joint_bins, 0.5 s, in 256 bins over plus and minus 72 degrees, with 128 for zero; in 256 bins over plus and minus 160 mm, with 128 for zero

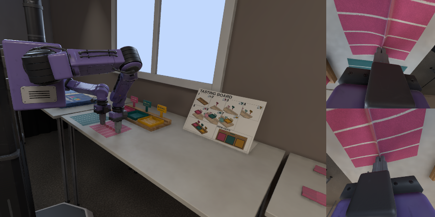R joints 101 5 50 99 -68 -59 -4, 398 10 15, 0 0 -100, 96 29 0, 2. L joints 25 51 124 126 11 113 131, 348 173 13, 0 0 -100, -96 -29 0, 2. Torso joints 785. Base. Camera 87 -960 473, 51 81 -29, 85 -51 8

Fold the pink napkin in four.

128 128 129 126 133 125 124 62 128 128 128 128 128 128 128 4 128 128 128 128
